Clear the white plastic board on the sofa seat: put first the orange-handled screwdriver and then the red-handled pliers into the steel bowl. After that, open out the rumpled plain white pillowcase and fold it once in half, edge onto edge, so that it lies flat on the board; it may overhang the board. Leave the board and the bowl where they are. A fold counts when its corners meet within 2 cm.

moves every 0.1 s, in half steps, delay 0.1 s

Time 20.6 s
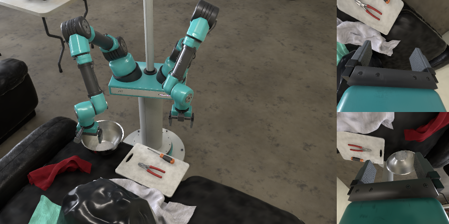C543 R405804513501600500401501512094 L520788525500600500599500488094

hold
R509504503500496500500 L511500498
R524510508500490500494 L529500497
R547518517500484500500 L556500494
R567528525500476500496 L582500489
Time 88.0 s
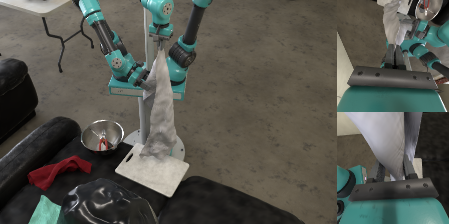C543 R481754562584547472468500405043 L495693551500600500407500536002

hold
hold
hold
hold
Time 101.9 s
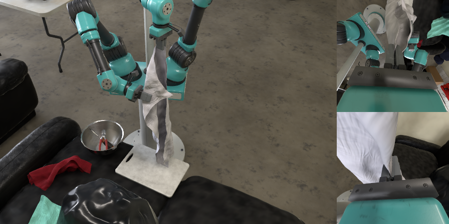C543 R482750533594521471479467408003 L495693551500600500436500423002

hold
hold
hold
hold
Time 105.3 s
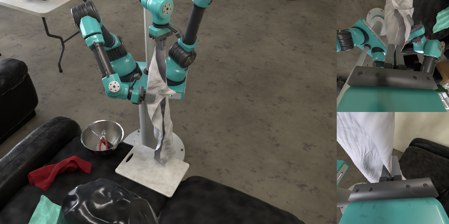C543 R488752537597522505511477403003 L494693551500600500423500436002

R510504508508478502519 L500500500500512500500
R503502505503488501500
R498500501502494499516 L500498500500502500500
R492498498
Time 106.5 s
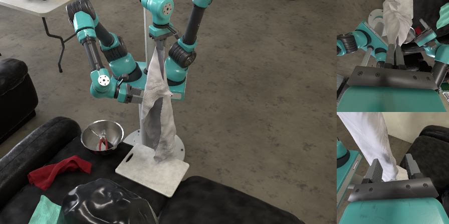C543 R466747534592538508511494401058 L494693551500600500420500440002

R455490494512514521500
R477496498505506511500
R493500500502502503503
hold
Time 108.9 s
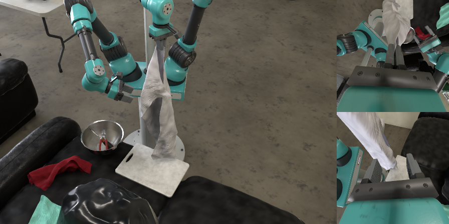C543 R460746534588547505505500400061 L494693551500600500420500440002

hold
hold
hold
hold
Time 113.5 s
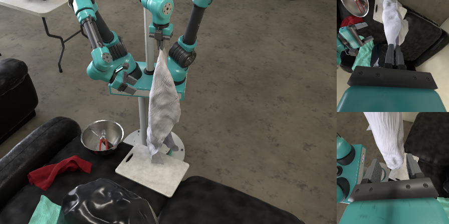C543 R463742547582557503503500400061 L494693551500600500599500485002

R513484549499502513500 L500500500500434500500
R510484544499502510500 L500500500500434500500
R508488533501500509500 L500500500500434500500
R504494517 L500500500500442500500
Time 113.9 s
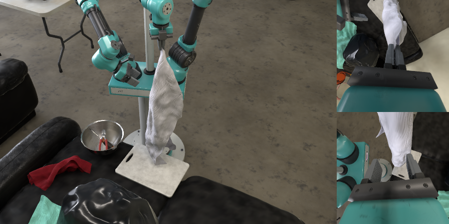C543 R465739556577564502502500400061 L494693551500600500594500533002

L500498500500448500500
L500500500500456500500
L500500500500464500500
L500500500500472500500
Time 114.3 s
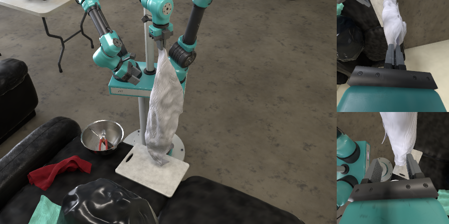C543 R466739557577564502502501400061 L494693551500600500578500563002

L500498500500480500500
L500500500500490500500
L500500500
hold
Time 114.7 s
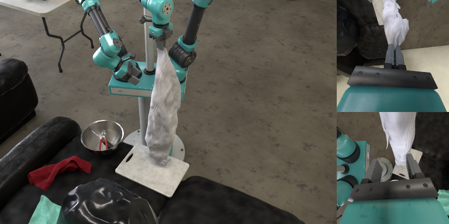C543 R466739557577564502502501400061 L494693551500600500572500570002

R500500500498500501500
hold
hold
hold
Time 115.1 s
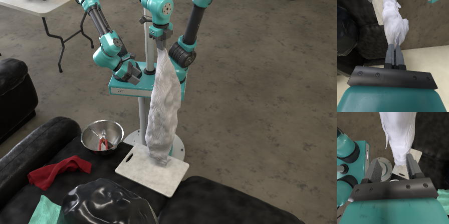C543 R466739557576565502502500400061 L494693551500600500572500570002

hold
hold
hold
hold
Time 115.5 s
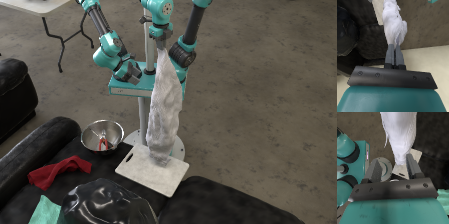C543 R466739557576565502502500400061 L494693551500600500572500570002

hold
hold
hold
hold
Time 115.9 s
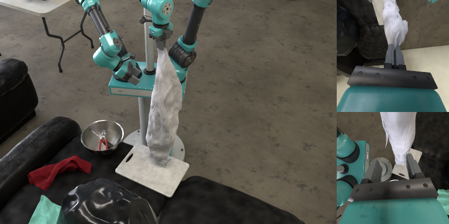C543 R466739557576565502502500400061 L494693551500600500572500570002

hold
hold
hold
hold
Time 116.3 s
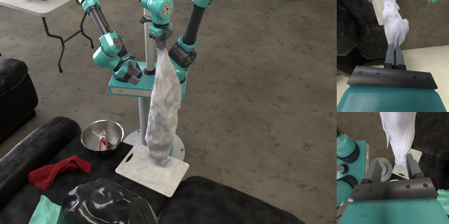C543 R466739557576565502502500400061 L494693551500600500572500570002

hold
hold
hold
hold
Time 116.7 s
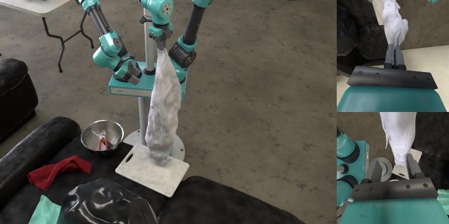C543 R466739557576565502502500400061 L494693551500600500572500570002

hold
hold
hold
hold
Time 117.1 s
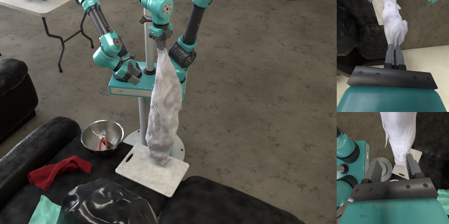C543 R466739557576565502502500400061 L494693551500600500572500570002

hold
hold
hold
hold
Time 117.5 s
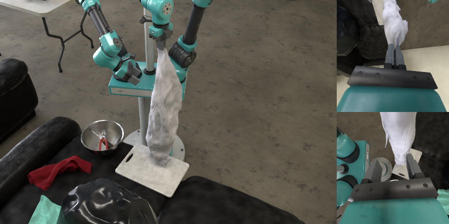C543 R466739557576565502502500400061 L494693551500600500572500570002

hold
hold
hold
hold
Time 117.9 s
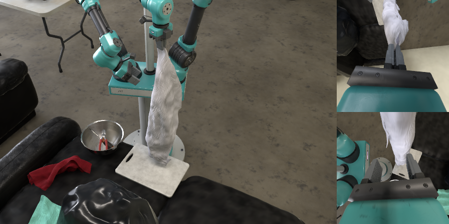C543 R466739557576565502502500400061 L494693551500600500572500570002

hold
hold
hold
hold
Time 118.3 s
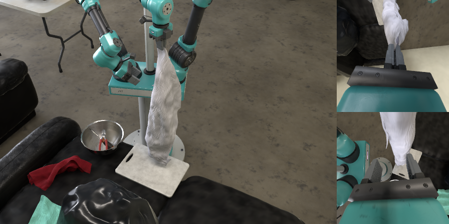C543 R466739557576565502502500400061 L494693551500600500572500570002

hold
hold
hold
hold
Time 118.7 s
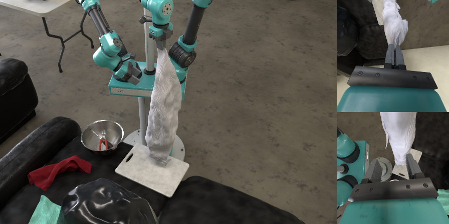C543 R466739557576565502502500400061 L494693551500600500572500570002

hold
hold
hold
hold
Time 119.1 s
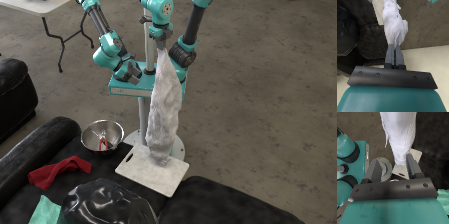C543 R466739557576565502502500400061 L494693551500600500572500570002

hold
hold
hold
hold
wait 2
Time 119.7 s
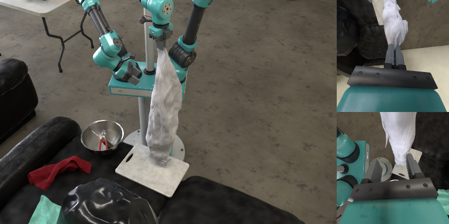C543 R466739557576565502502500400061 L494693551500600500572500570002

hold
hold
hold
hold
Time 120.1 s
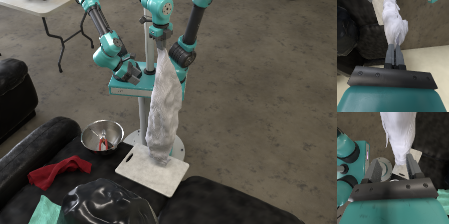C543 R466739557576565502502500400061 L494693551500600500572500570002

hold
hold
hold
hold
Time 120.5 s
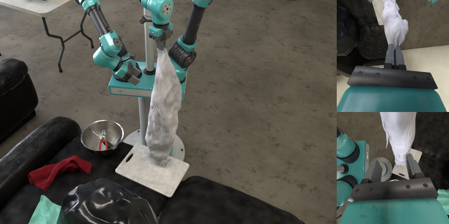C543 R466739557576565502502500400061 L494693551500600500572500570002

hold
R509506503509506496495
R518512509521510491488
R526518514529514486500
R530520516535518484492
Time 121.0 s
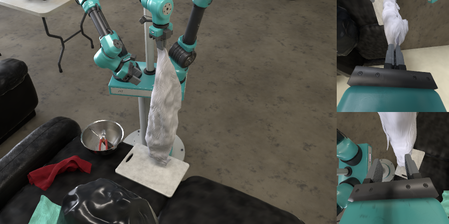C543 R468740558579561504497510401049 L494693551500600500572500570002

R533522517538520485500
R531522518538518485497
R526516514532516486500
R519512511524512489500
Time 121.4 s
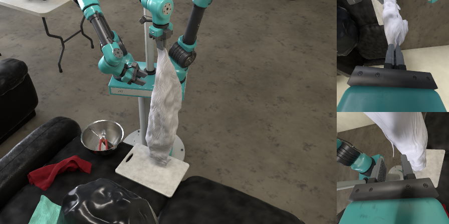C543 R475745562587550508487537408038 L494693551500600500572500570002

R512506507513506494500
hold
hold
hold
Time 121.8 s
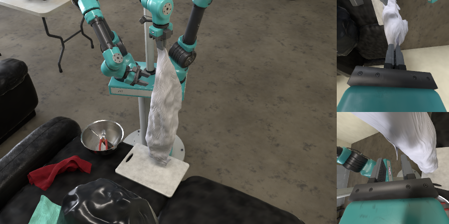C543 R477746563589546508484546412038 L494693551500600500572500570002

hold
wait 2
R513508501
R527514504500500500497
R537518505
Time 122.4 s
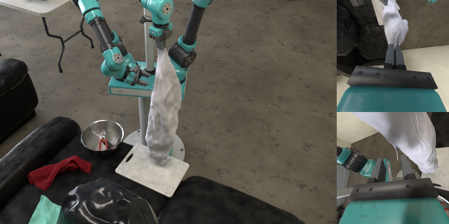C543 R479747563589546508485545412038 L495693551500600500572500570002

R541518504
R538518503
R531514503
R517508501
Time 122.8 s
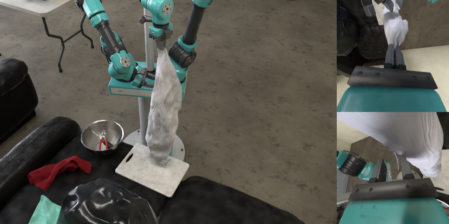C543 R486750564589546508485545412035 L494693551500600500572500570002

hold
hold
R500500500500500500489
hold
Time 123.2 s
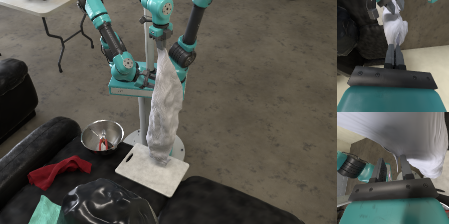C543 R489751564589546508484545412035 L494693551500600500572500570002

R501500502
hold
R500500500500500500488
R502502499
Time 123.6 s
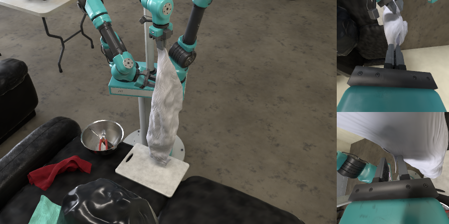C543 R489752564589546508484545412020 L494693551500600500572500570002

R503502501500500500484
hold
R502500499
R502500499
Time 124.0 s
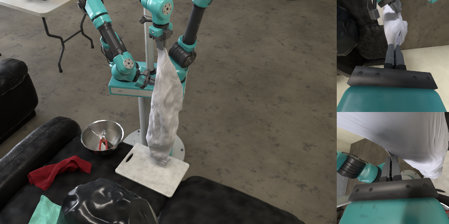C543 R489752564589546508484545412002 L494693551500600500572500570002

R503500501
hold
hold
hold
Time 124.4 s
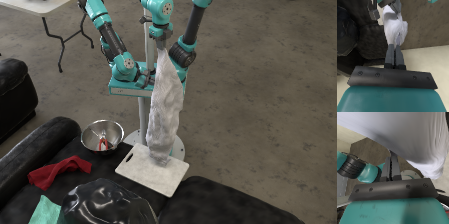C543 R490752564589546508484545412002 L494693551500600500572500570002

hold
hold
hold
hold
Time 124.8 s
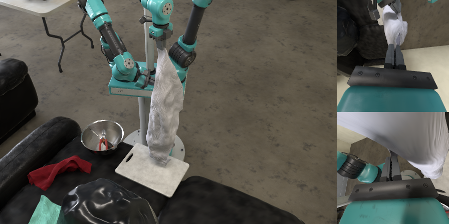C543 R490752564589546508484545412002 L494693551500600500572500570002

hold
hold
hold
hold
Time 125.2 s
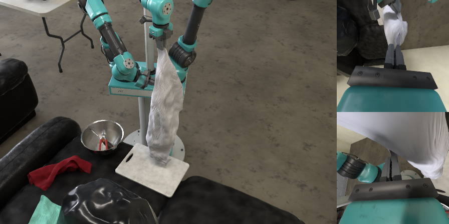C543 R490752564589546508484545412002 L494693551500600500572500570002

hold
hold
hold
hold
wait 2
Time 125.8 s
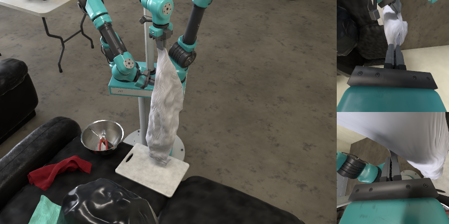C543 R490752564589546508484545412002 L494693551500600500572500570002

hold
hold
hold
hold
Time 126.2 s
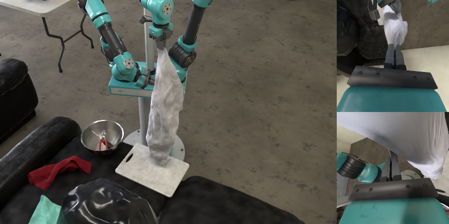C543 R490752564589546508484545412002 L494693551500600500572500570002

hold
hold
hold
hold
R496498501 L501498497502494506500
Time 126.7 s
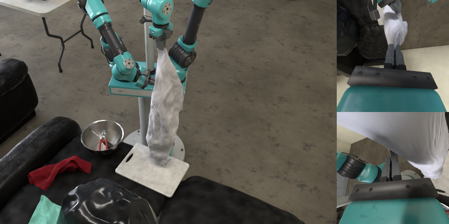C543 R490752564589546508484545412002 L494693551500600500572500570002

R493492500 L502498496503486512500
R487484502499500503500 L503496493507476522500
R479478502 L503494491508466531500
R475472502498500504500 L506492487512456540500
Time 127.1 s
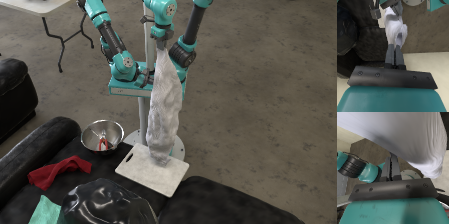C543 R487749565588547508484545412002 L495693550488599503562505579002

R472466502499500506500 L506490484514450546500
R473464503499500506500 L508490483514448551500
R473464503499500506500 L509490482514450551500
R475462502501502504500 L512488482516450549500
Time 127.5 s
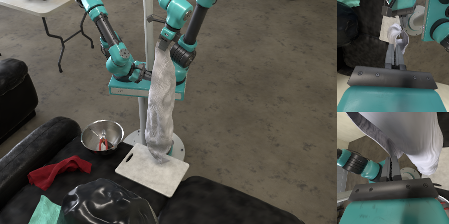C543 R481742565586550507482544412002 L496691547454589502526512596002

R477464501501502504500 L512488482516452549500
R481466503499500506500 L514488481512456550500
R482464502499500506500 L514488481508458548500
R486464500500500507500 L515486483508456548500
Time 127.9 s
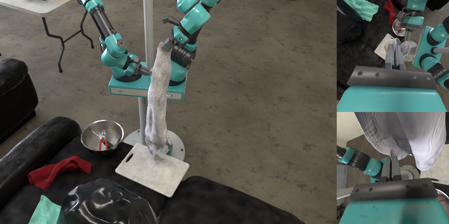C543 R477734566584553507480543412002 L499689543426566488488504599002

R490464499500500507500 L518486483509454549500
R494466502499500506500 L519486482510452551500
R496466501498500504500 L522486483510450551500
R500464500499500506500 L527486482510446548500
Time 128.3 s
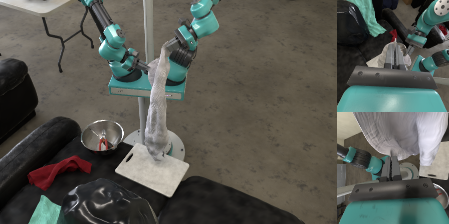C543 R474727566582557506478541412002 L503686539415537463455486588002

R503462501 L528488481510446544500
R503462501499502506500 L529490483510448537500
R503462501499502506500 L535492484507450529500
R507460503501500504500 L536492486503454519500
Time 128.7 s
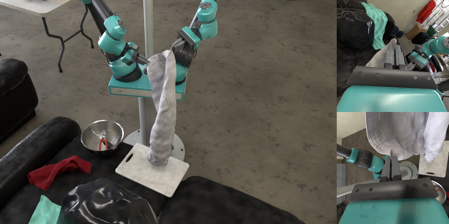C543 R475718566580560506476540412002 L509684535428516432432464564002

R507460503499500503500 L534494487501456509500
R507460503498500504500 L533494488499458503500
R508462502499500506500 L531494489497458499500
R508466502500500507500 L529496490498460497500
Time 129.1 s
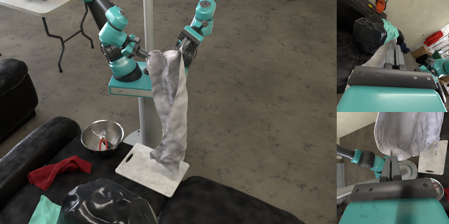C543 R476710566578563505475539411002 L517682532452512413418459539002

R508466504499502506500 L527498494499460496500
R505470504499502506500 L523498495499462496500
R505472504499500506500 L518498495499464498500
R502476503499500506500 L515502497503470501500
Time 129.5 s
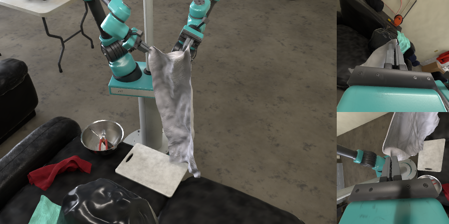C543 R478703567575566505473537411002 L522682531480513403409461514002

R501482502499500506500 L512502499504476502500
R501488502499500506500 L507500500502482503500
R501494502 L504500499502488503500
hold
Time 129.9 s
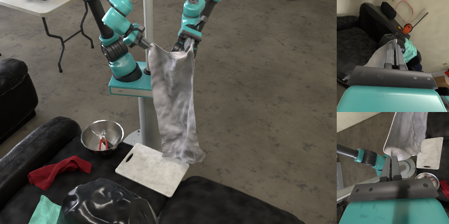C543 R478699568572569504471535411002 L525682531496514401409459498002

hold
hold
hold
hold
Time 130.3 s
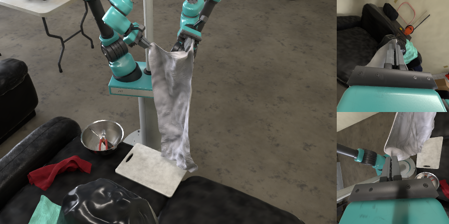C543 R478699568572569504471535411002 L525682531497515401409459497002

hold
hold
hold
R500496500499500503500 L503500501502494503500
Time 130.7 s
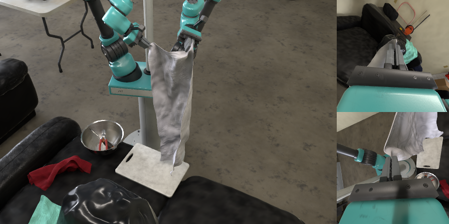C543 R478699568572569504471535411002 L525682531497515401409459497002

R500492500499500506500 L506500501506486506500
R501488502498502508500 L510502501513476513500
R501484504499502510500 L514504503520468520500
R501482504499500513500 L513506506528466524500
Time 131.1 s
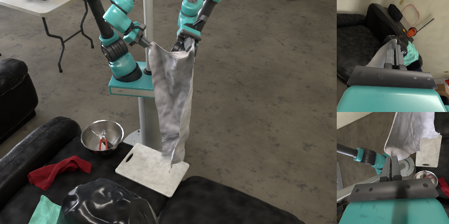C543 R478698568569572504470534411002 L526682531506520402412455486002

R501482504498500516500 L512508507534466526500
R502482506498502518500 L511508509537468526500
R499482506496502519500 L509508511539470527500
R499484506497502521500 L511508512542474523500
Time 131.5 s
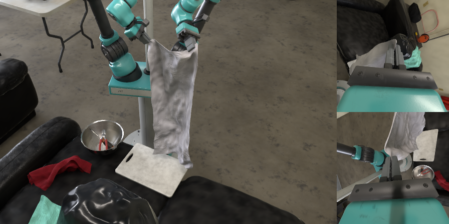C543 R478693570559581502465528411002 L529684533525548416432447449002

R499486506497502521500 L509508513541478518500
R499486506498502523500 L507506514540482517500
R497486507498502526500 L506506516540486517500
R497488507497502528500 L506506516540490517500
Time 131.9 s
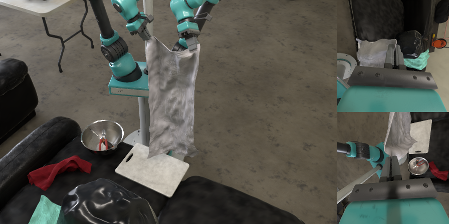C543 R477690571545590500459520411002 L531685537527575439449458425002

R497490507497500531500 L504506517540492517500
R497492507496502534500 L502506518541496518500
R496490508494502535500 L502506521541500518500
R496492508495502537500 L500504522539506519500
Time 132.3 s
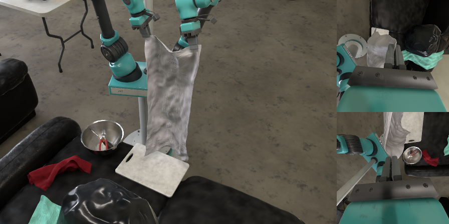C543 R477688572522597497455507411002 L531686541518592466457476413002

R494496506497502535500 L499504520537508519500
R496496505497502528500 L501502516527506516500
R497498502498502518500 L499502510517506511500
R498498501498500508500 L499500506509504506500
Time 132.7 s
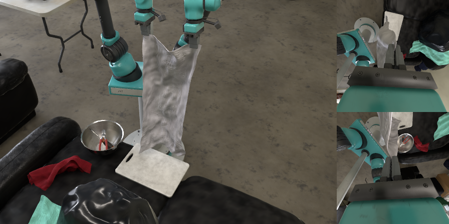C543 R476687574499600494454494412002 L531687545504599488455491411002

R498500501499500503500
hold
R500500500
hold
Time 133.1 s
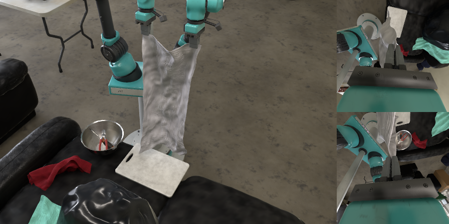C543 R475687574497600494454493412002 L531687545502600491454493412002

hold
hold
hold
hold
